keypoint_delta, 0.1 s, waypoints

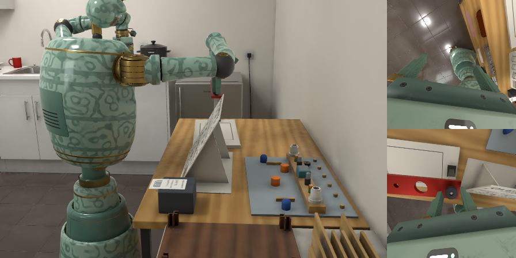R 96 344 1756, 0 100 0, 29 0 -96, 40. L -352 240 2020, 0 100 0, 71 0 -71, 110. Base. Camera 609, 0 28 96, 100 2 0

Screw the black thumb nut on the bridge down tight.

R499500500478500485526500513 L500500499499500501499499501 B500500500
